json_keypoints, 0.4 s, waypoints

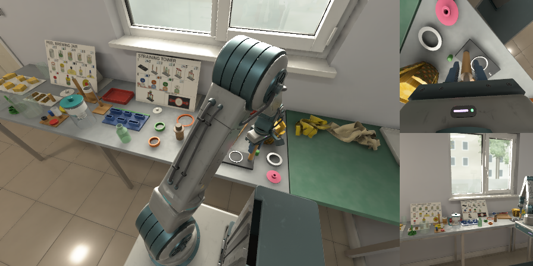R -140 -428 117, 0 0 -100, 66 75 0, 34. Base. Head -72 49. Camera -52 76 733, 21 -63 -75, -95 -32 0
{"arm": {"points": [-140.6, -428.4, 237.1, -157.9, -448.5, 117.0, -122.2, -407.9, 117.2]}, "base": [0.0, 0.0, 0.000], "head": [-1.248, 0.850]}

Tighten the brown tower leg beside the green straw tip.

{"arm": {"points": [-139.7, -428.1, 236.9, -132.9, -454.0, 116.9, -147.4, -401.9, 117.0]}, "base": [-0.1, 0.0, 0.000]}
